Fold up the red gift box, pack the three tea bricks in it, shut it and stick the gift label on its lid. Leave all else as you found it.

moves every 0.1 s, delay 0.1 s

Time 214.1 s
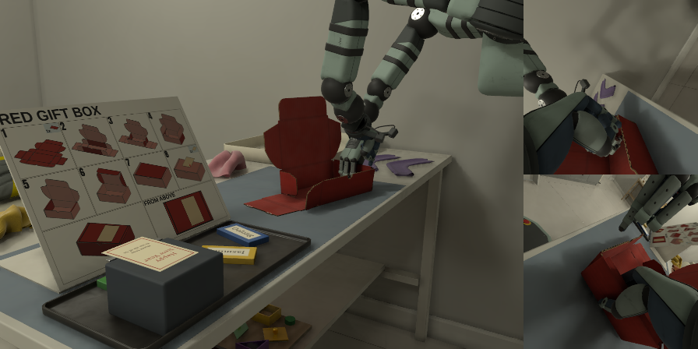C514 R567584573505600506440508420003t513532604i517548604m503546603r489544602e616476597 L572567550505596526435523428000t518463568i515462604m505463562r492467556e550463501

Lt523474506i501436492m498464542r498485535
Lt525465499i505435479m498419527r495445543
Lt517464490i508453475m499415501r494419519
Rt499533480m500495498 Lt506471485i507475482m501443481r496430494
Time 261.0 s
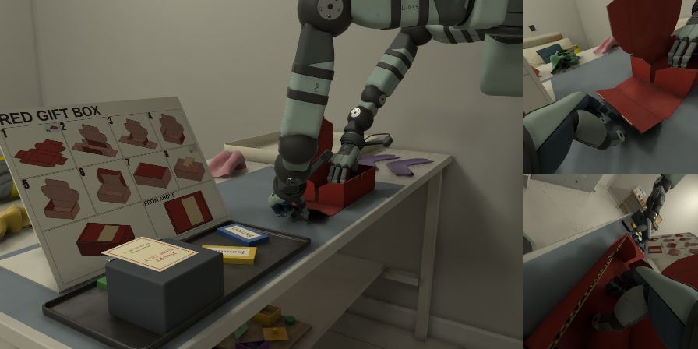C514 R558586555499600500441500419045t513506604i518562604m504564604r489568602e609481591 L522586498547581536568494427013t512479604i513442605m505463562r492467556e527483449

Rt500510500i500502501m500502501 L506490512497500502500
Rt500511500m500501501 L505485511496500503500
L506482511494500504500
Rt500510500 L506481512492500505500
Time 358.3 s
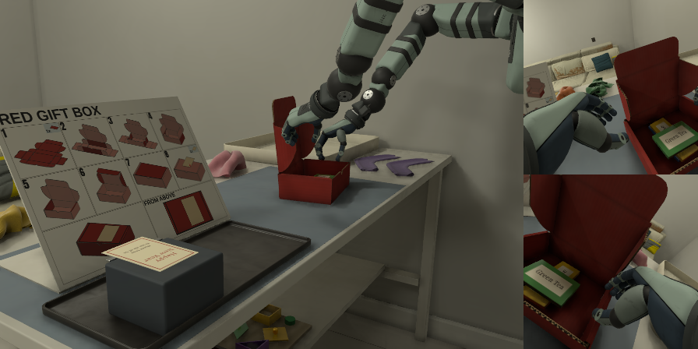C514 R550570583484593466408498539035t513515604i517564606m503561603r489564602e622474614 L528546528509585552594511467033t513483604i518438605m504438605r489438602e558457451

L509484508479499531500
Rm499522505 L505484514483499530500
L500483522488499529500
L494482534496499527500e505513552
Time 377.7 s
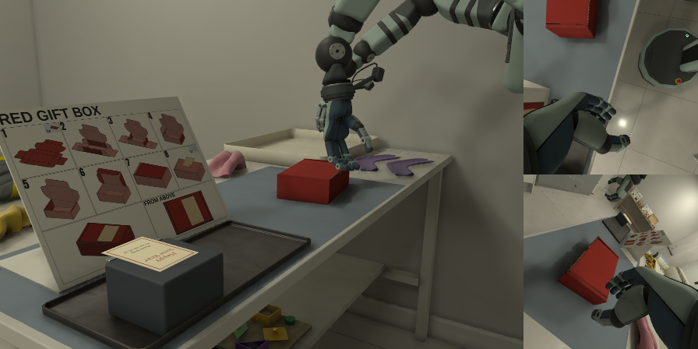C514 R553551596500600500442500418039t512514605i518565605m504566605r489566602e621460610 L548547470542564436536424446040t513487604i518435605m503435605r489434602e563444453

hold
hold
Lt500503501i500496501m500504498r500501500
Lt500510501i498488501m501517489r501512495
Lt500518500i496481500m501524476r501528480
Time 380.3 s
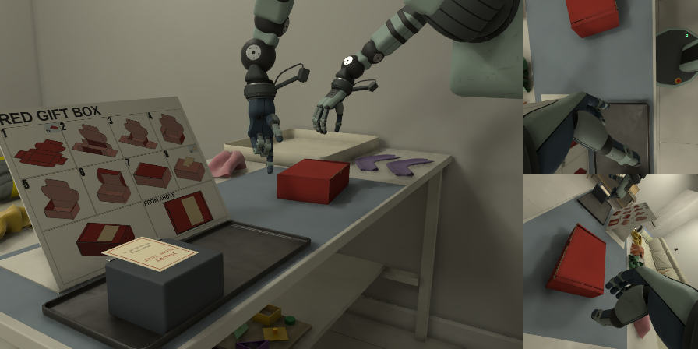C514 R552552595500600500419500441039t512514605i518565605m504566605r489566602e622460587 L508548477520564426517423438060t512510603i513412604m506464563r492466556e517444456

hold
hold
hold
hold
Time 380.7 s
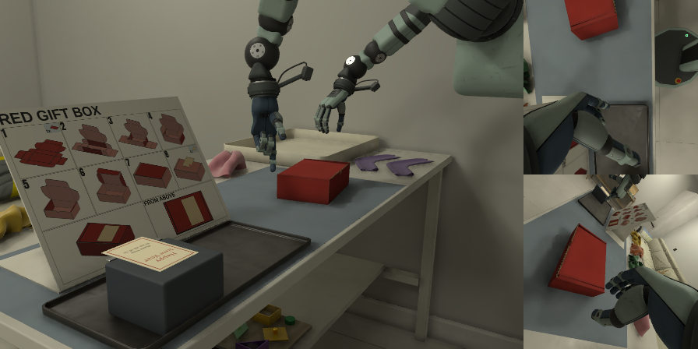C514 R553552596500600500419500441039t512514605i518565605m504566605r489566602e622460587 L509547478520564426517423438060t512510603i513412604m506464563r492466556e517444456

hold
hold
hold
hold
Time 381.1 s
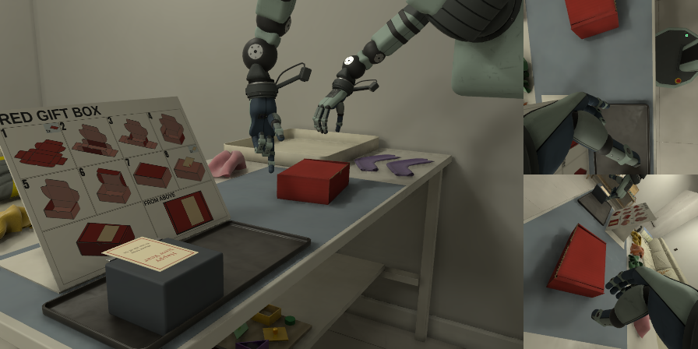C514 R553552596500600500419500441039t512514605i518565605m504566605r489566602e622460587 L508547478520564426517423438060t512510603i513412604m506464563r492466556e517444456

hold
hold
hold
hold
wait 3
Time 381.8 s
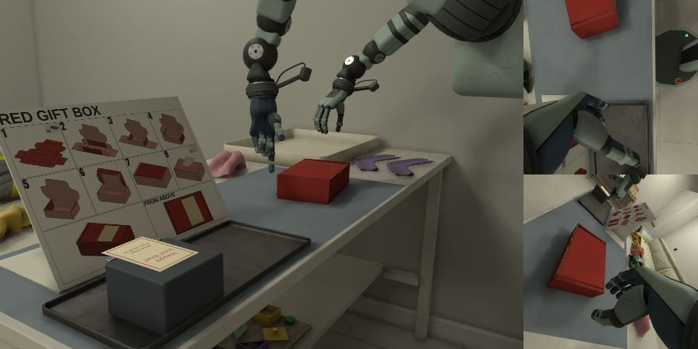C514 R553552596500600500419500441039t512514605i518565605m504566605r489566602e622460587 L509547478520564426517423438060t512510603i513412604m506464563r492466556e517444456

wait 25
L491503493495504500500t500495501i500502500
L479507485488509500500t500491501i500505501
L466512478481514499500t500488501i500507501
L456515473476517499500t500488501i500507500
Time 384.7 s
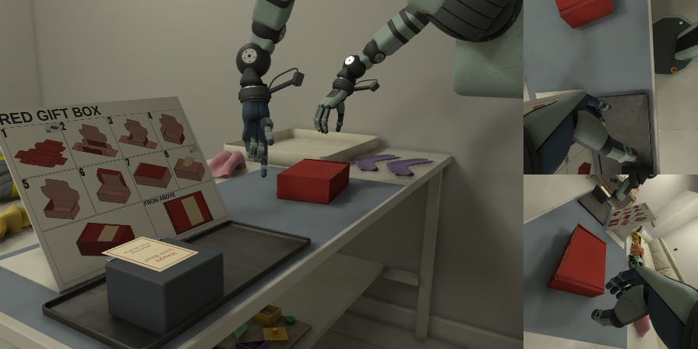C514 R553552596500600500419500441039t512514605i518565605m504566605r489566602e622460587 L502549473514555418512417446050t513504604i513418606m506464563r492466556e517446462

L452516468475519499500t500489500i500506499
L452516464475519500500t500489500
L453517461478518501500t500489500i500505499
L456518461481516501500t500492500i500507500
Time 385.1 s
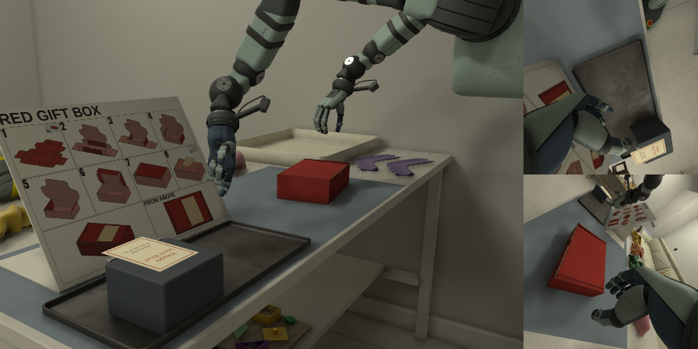C514 R553552596500600500419500441039t512514605i518565605m504566605r489566602e622460587 L483554461493526404501403474034t513492605i513426606m506464563r492466556e519463482

L460520459486512501500t500498500i500510500
L465521460490510502500t500499500i500505500
L475516467493507502500t500499500i500504500
L484510477496504501500t500497499i500505499m500500499
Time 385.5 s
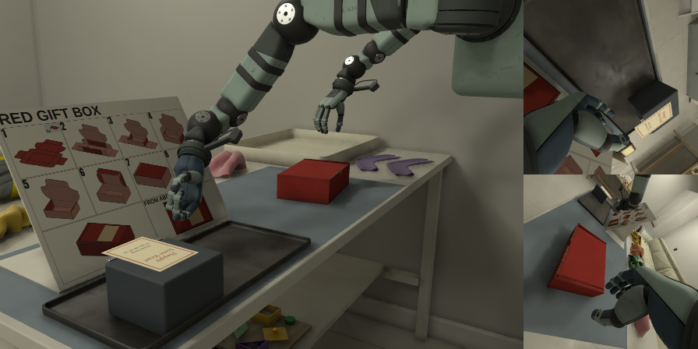C514 R553552596500600500419500441039t512514605i518565605m504566605r489566602e622460587 L464563443474502404499400498024t513485605i513435606m506464563r492466556e519484484

L493504488499502501500t501485497i501516497m500500498r500500498
L499501495500501501500t500499500i500501500m500499500r501500500
Lr500500501
Lm500500501r500500501
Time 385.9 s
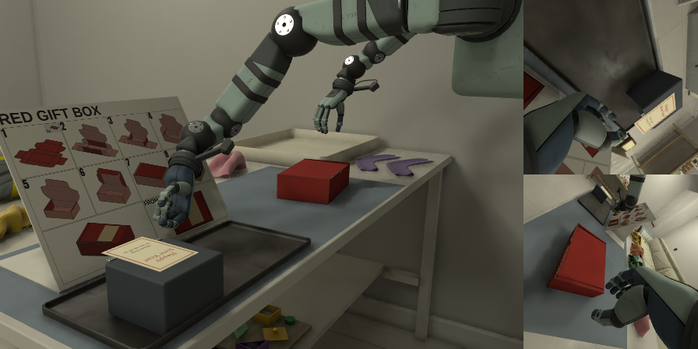C514 R553552596500600500419500441039t512514605i518565605m504566605r489566602e622460587 L460565439471500404500400500013t513478604i513442605m506463562r492466555e518490482

hold
hold
L502498500t500501500
L504498500
L504498500
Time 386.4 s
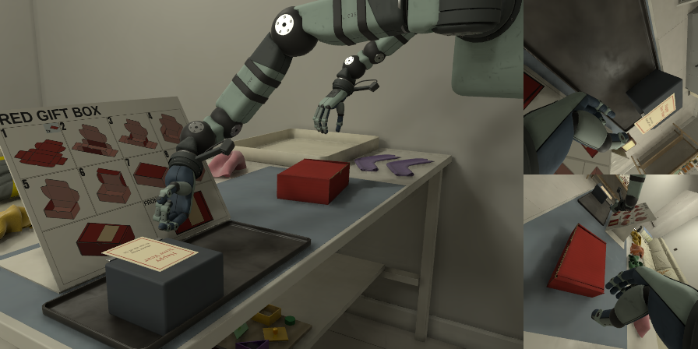C514 R553552596500600500419500441039t512514605i518565605m504566605r489566602e622460587 L461565439471500404500400500020t512483605i513438605m506464563r492466556e518490482

hold
hold
L499504487
L497508475500499500500
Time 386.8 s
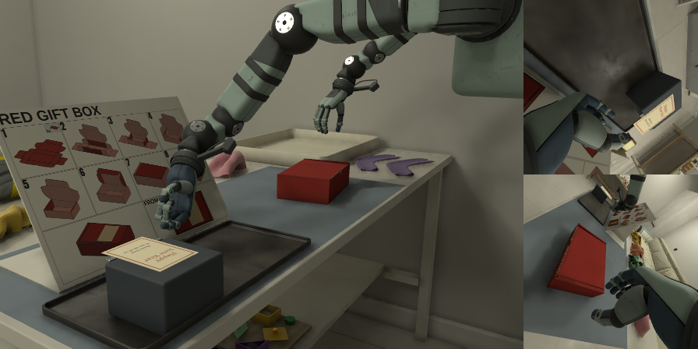C514 R553552596500600500419500441039t512514605i518565605m504566605r489566602e622460587 L461565439471500404500400500020t512483605i513438605m506464563r492466556e518489482

L496510468
L495509469500499500500t500498500i500502500
L496506473t500496499i500504499m500500499r500500499
L496502479t500499500i500501500m499500500r500500499
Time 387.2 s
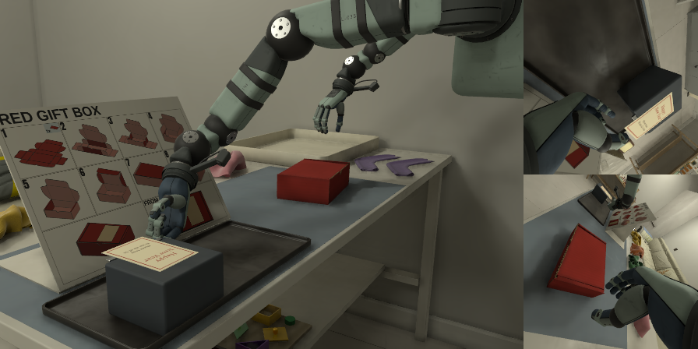C514 R553552596500600500419500441039t512514605i518565605m504566605r489566602e622460587 L459569428473500404500400500020t512483605i513438605m506464563r492466556e515492476

L497500482r500501500
L497499484i500499500r500500501
L499499489
hold
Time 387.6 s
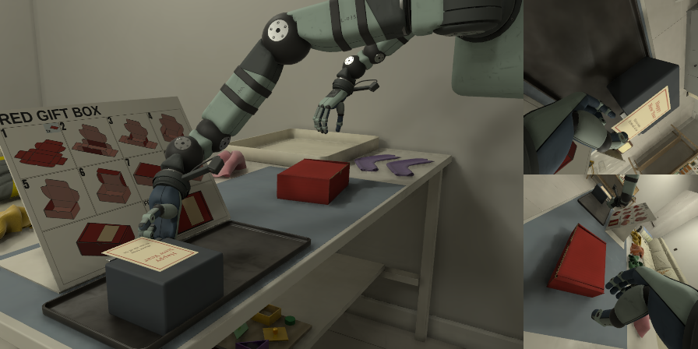C514 R553552596500600500419500441039t512514605i518565605m504566605r489566602e622460587 L457570419473500404500400500018t512482604i513439605m505464562r492467555e513494472

hold
Lt500498500
Lt500495500i499504500
Lt500495500
Lt500495500
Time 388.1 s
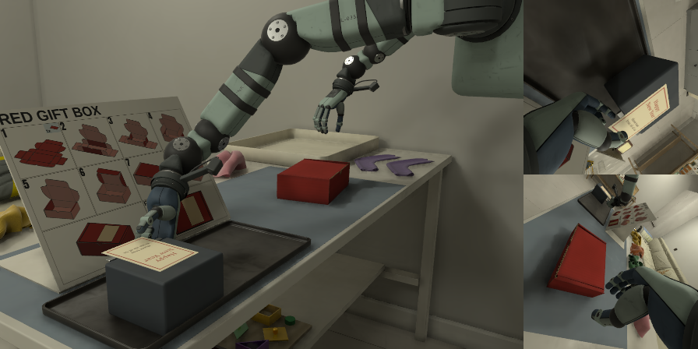C514 R553552596500600500419500441039t512514605i518565605m504566605r489566602e622460587 L457570419473500404500400500015t512479604i513441605m505464562r492466556e513494471

Lt500496500i500504500
Lt500497500i500504500
Li500504500
Lt500497499m501500500r500500499
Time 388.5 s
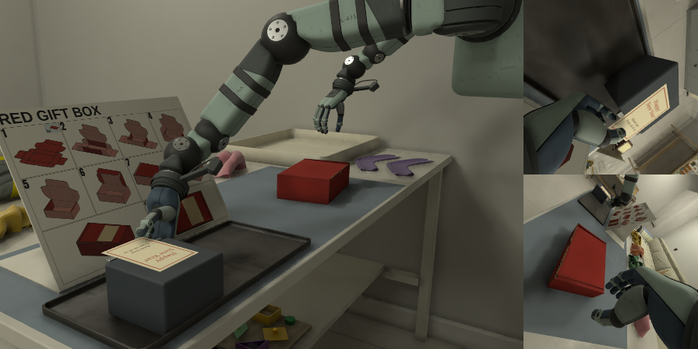C514 R553552596500600500419500441039t512514605i518565605m504566605r489566602e622460587 L457570419473500404500400500008t513475605i513445605m505464562r492466556e513494471

Lt500499500i500501500
Lt500499500i500501500
Lt501496499i501504499m500500498r500500498
Lt500499500i500502500m499500500r500500501
Lt500497500i500504500r500500501
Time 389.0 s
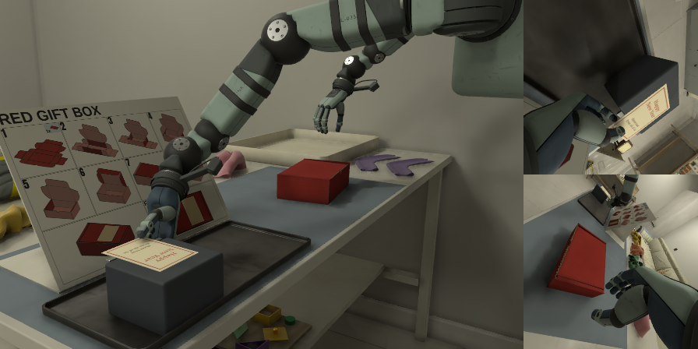C514 R553552596500600500419500441039t512514605i518565605m504566605r489566602e622460587 L457570419473500404500400500003t513472604i513449605m506464561r492466554e513494471

Lm500500501
Lt500497500i501504500
Lt500497500i501504500
Lt500497500i501504500
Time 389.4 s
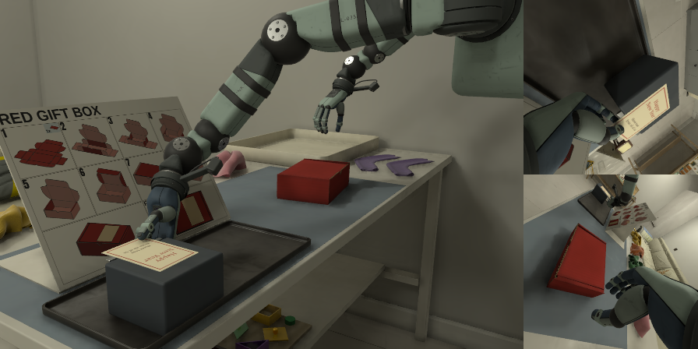C514 R553552596500600500419500441039t512514605i518565605m504566605r489566602e622460587 L457570419473500404500400500000t513469604i514452605m505464562r492466556e513494471

Lt499497500i500504500
Lt500501500i500504500
Lt500498499i500502499
Lt501495498i501504498m500500498r500500498
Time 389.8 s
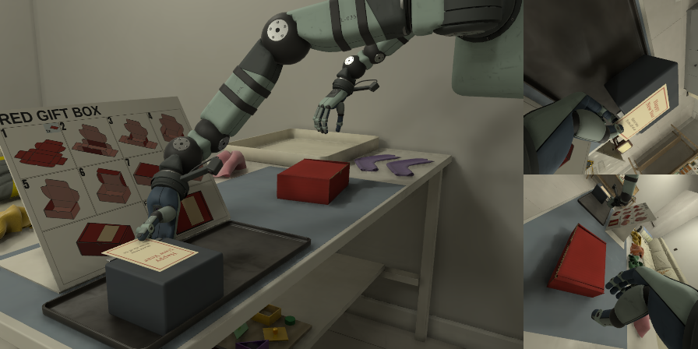C514 R553552596500600500419500441039t512514605i518565605m504566605r489566602e622460587 L457570419473500404500400500000t513468604i514456606m505464562r492466556e513494471

Li501503498m500500497
Lt501492498i501504498r500500497
Lt500491498m500500497
Lm500500497r500500498
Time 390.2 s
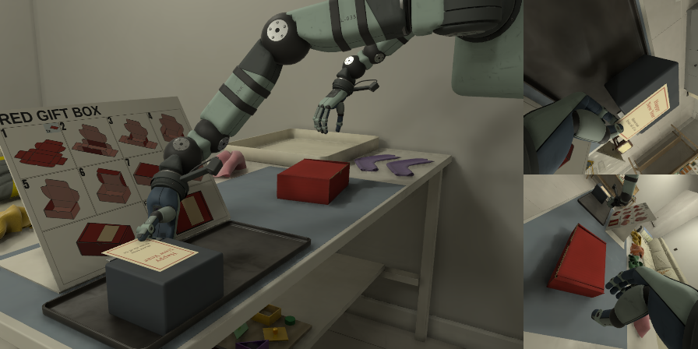C514 R553552596500600500419500441039t512514605i518565605m504566605r489566602e622460587 L457570419473500404500400500000t513468604i515459605m505464559r492466553e513494471

Lt500492498r500500498
hold
hold
L501497500m500499499r500499499
L501495500e499499497
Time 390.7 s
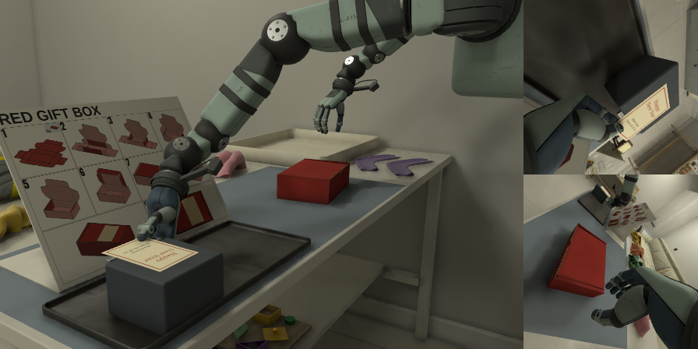C514 R553552596500600500419500441039t512514605i518565605m504566605r489566602e622460587 L457570419473500404500400500000t513467605i515459605m505464557r492466551e513494471

L502493500
L502491500
L503488499
L503485499
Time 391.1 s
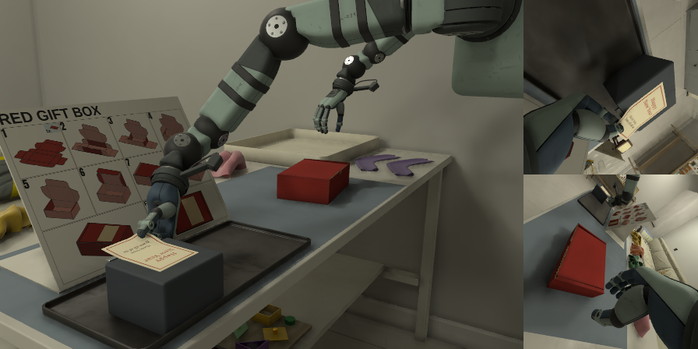C514 R553552596500600500419500441039t512514605i518565605m504566605r489566602e622460587 L457568419473500404500400500000t513467605i515459605m505463556r492465550e512491470

L503483499
L504481499
L505479499
L504477498t502491498r500500499
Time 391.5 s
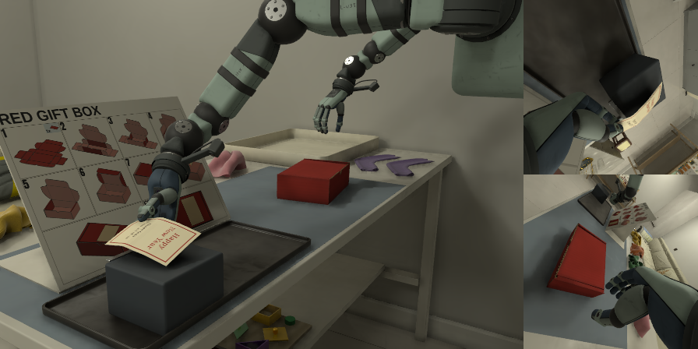C514 R553552596500600500419500441039t512514605i518565605m504566605r489566602e622460587 L458561418473500404500400500000t512467605i515459605m505463556r492465550e512483471

L504473498
L504472498
L503481498
hold
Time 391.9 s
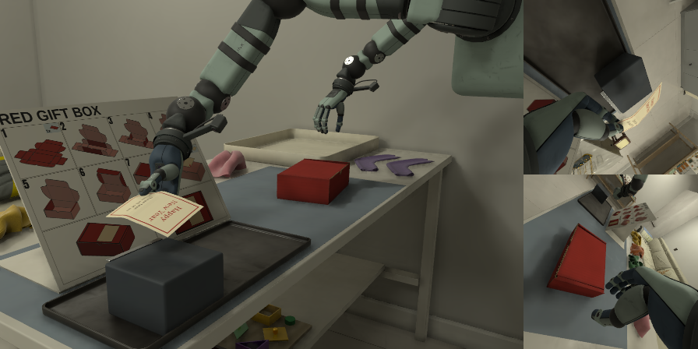C514 R553552596500600500419500441039t512514605i518565605m504566605r489566602e622460587 L459552418472500404500400500000t513467605i515459605m505463556r492465549e512472471

hold
hold
hold
L502499500
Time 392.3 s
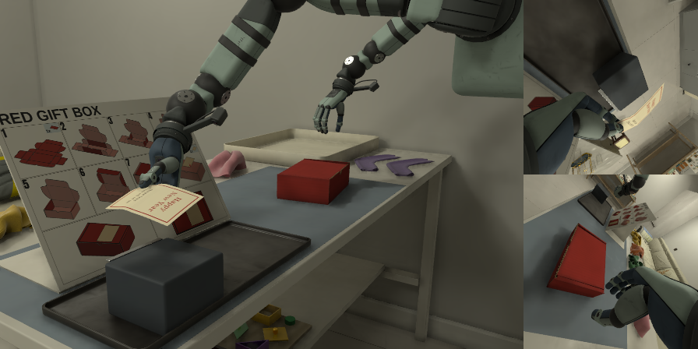C514 R553552596500600500419500441039t512514605i518565605m504566605r489566602e622460587 L459549417473500404500400500000t513467605i515458605m505463556r492465549e512471471

L502499501
hold
hold
hold
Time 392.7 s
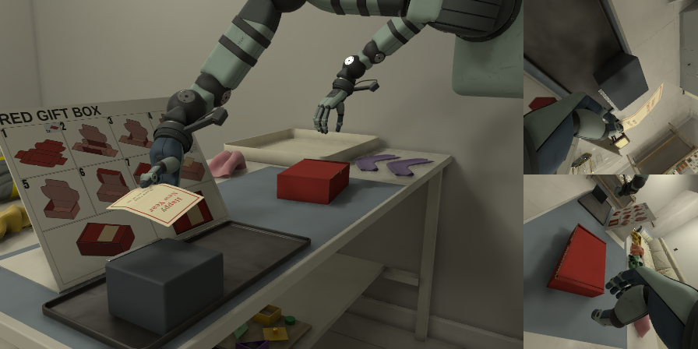C514 R553552596500600500419500441039t512514605i518565605m504566605r489566602e622460587 L459549418473500404500400500000t513467605i515458605m505463556r492465549e512471471

L511496506500496500500
L522493515500491500500
L534490525500485500500
L542488531500478500500
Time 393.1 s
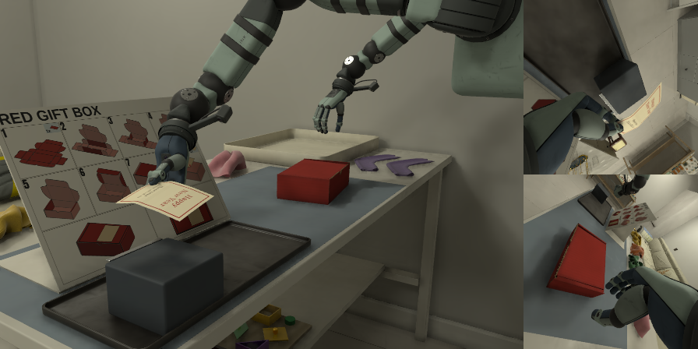C514 R553552596500600500419500441039t512514605i518565605m504566605r489566602e622460587 L464548421479500402500400500000t513466605i515458605m505463556r492465549e513469473

L546489532500472500500
L546492531500468500500
L548495530500466500500
L549497530500465500500e499508500
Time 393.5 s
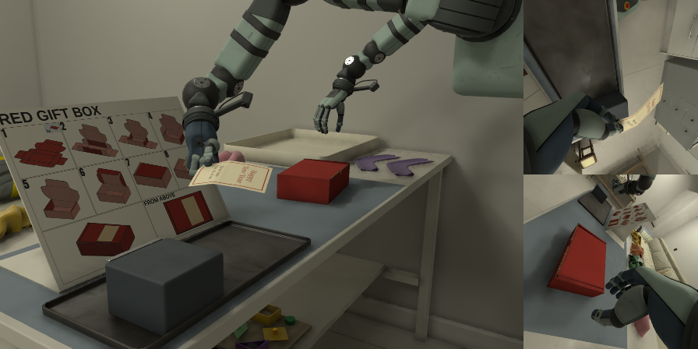C514 R553552596500600500419500441039t512514605i518565605m504566605r489566602e622460587 L483544434516500401500400500000t513466605i515458605m505463556r492465549e516467478

L548498530500464500500
L547498531500463500500
R501499499 L545498533500463500500e494495486
L544498534500464500500e491489475
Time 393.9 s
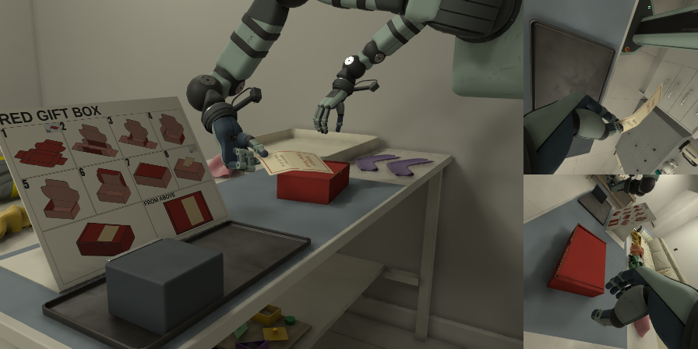C514 R553552596500600500419500441039t512514605i518565605m504566605r489566602e622460587 L504543448562500422500400500000t513466605i515458605m505463556r492465549e515468476

L541498535500464500500e488488460
L540498536500464500500e486493444
L538498537500464500500
L536499538500464500500
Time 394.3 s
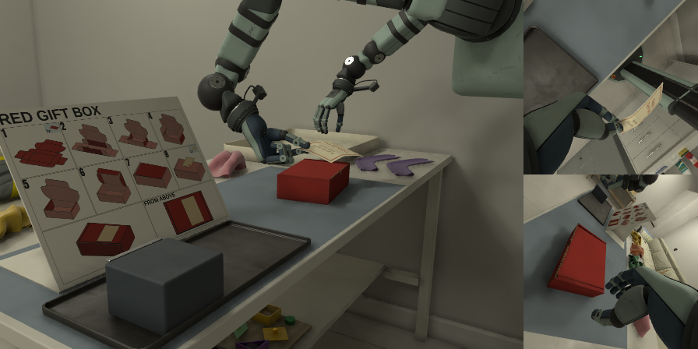C514 R553552596500600500419500441039t512514605i518565605m504566605r489566602e622460587 L523542465593500463500400500000t513466605i515458605m505463556r492465549e510463458

L534500540500463500500
L532500543500463501500
L528501547500463501500
L524502551500463501500
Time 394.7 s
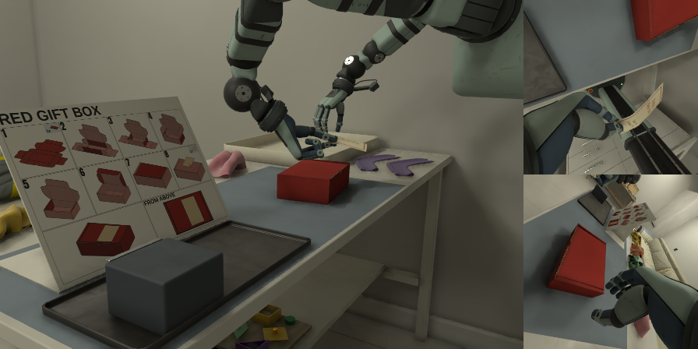C514 R553552595500600500419500441039t512514605i518565605m504566605r489566602e622460587 L537542484599500513500400500000t513466605i515458605m505463556r492465549e509473427

L521502553501463501500
L518502553501463500500
L516503555500463499500
L515505557499463498500
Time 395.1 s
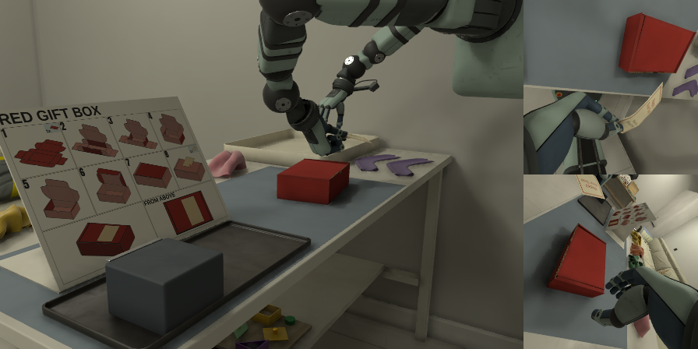C514 R553552596500600500419500441039t512514605i518565605m504566605r489566602e622460587 L546543507580501560501400500000t513466605i515458605m505463556r492465549e512481417

L512508559497465497500
L508511559495467495500e490520552
L504514559494470492500e494521559
L500516557493473490500e499519560
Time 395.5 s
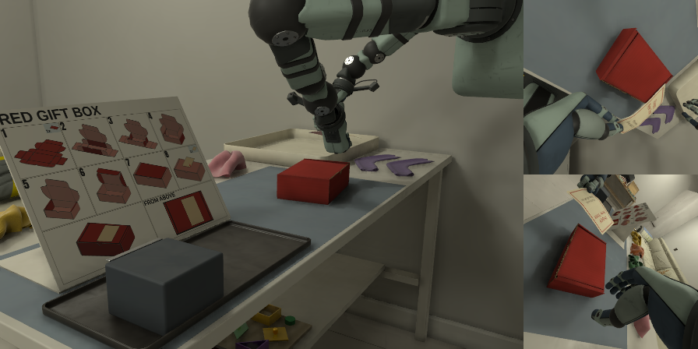C514 R553552596500600500419500441039t512514605i518565605m504566605r489566602e622460587 L549547533542501591495400504000t513466605i515458605m505463556r492465549e508488432

L498516546493478489500
L498515532493484489500
L498509516495492493500
L499502505498497498500
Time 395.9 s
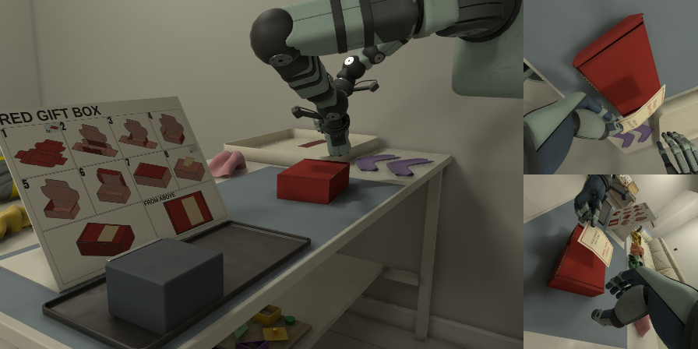C514 R553552596500600500419500441039t512514605i518565605m504566605r489566602e622460587 L548554553513507599477403510000t513466605i515458605m505463556r492465549e509494453

L500499499500499500500
hold
R499499498500499500500 L500501499
R493501491500496500500 L497505501499500497500
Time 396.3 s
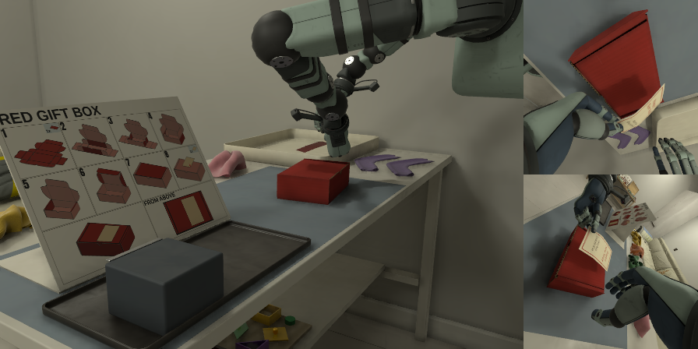C514 R553552596500600500419500441039t512514605i518565605m504566605r489566602e622460587 L547554554510509599475404511000t513466605i515458605m505463556r492465549e509494455

R484504482500492500500 L494509502497500494500
R473507470500487500500 L494511502497500493500
R464508460500483500500 L496511501498500494500
R462510456500482500500 L498511499498500495500
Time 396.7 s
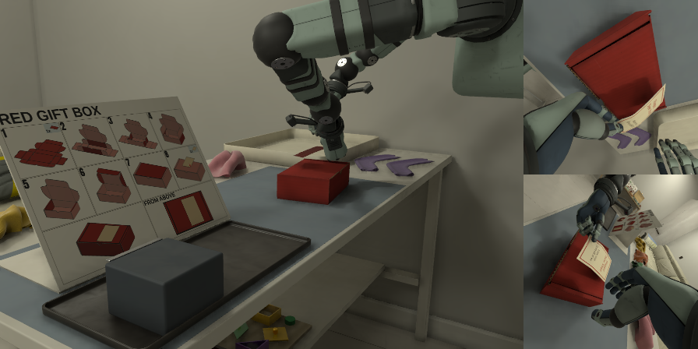C514 R546553589500600500426500432039t512514605i518565605m504566605r489566602e615463584 L545558555511511599468406514000t513466605i515458605m505463556r492465549e509496456

R464509458500483501500 L499509498498500496500
R474506468500487501500 L500505499
R485503479500491500500
R494501490
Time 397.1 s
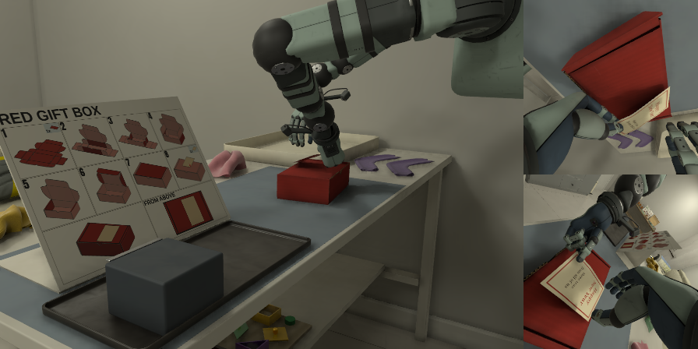C514 R531557572500600500445500417039t512514605i518565605m504566605r489566602e601472575 L544562555511513599463409516000t513466605i515458605m505463556r492465549e510497456

hold
R502499500500500501500
R502499500
R502500500
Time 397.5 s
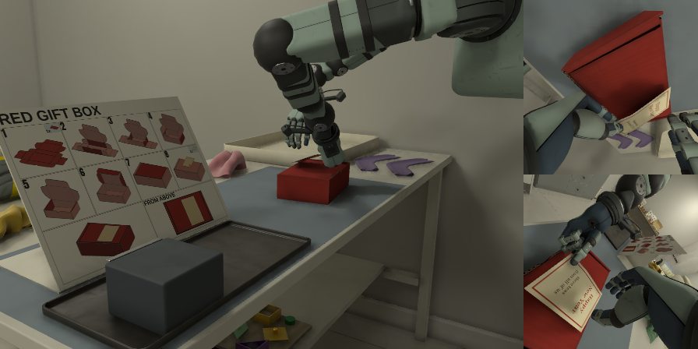C514 R529558570500600499448500415039t512514605i518565605m504566605r489566602e599474573 L545562555512513599463409516000t513466605i515458605m505463556r492465549e510497456

R502509499 L502499499
R503519499 L503499499
R502523499 L503499499
R501522500
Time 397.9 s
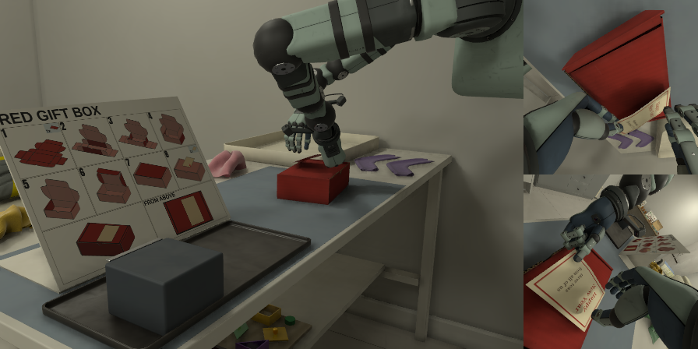C514 R529562570500600499448499414039t512514605i518565605m504566605r489566602e599477573 L545562555511513599463409516000t513466605i515458605m505463556r492465549e510497456

R501518499 L502500500
R502515498
R502513498 L502499499
R503514499
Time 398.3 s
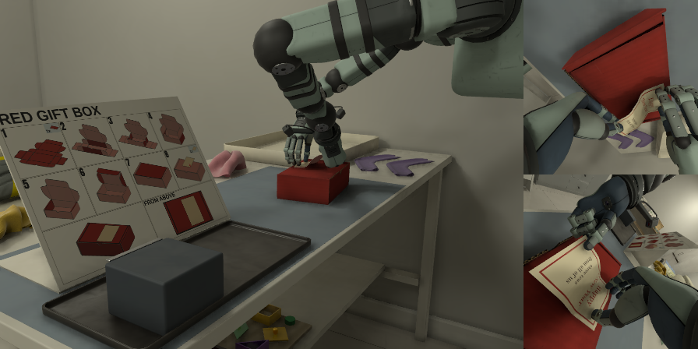C514 R529570570499600499448499414039t512513605i518565605m504565605r489566602e598485572 L545562555511513599463409516000t513466605i515457605m505463556r492465549e510497456

R504514500
R504514500m499501502
hold
Rm499502502
